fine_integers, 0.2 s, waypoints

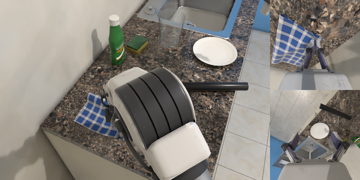R 680 -248 314, 0 0 -100, 0 100 0, 96. L 596 319 30, 1 0 -100, -98 22 -1, 2. Camera 194 397 738, 61 -19 -77, -33 -94 -3
68025,-24804,31429,-3,-31392,4,9600,59562,31943,2951,-19621,24467,-82,206

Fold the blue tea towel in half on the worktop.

68022,-24809,31424,-6,-31405,5,9599,59556,31958,2951,-19634,24459,-86,3021
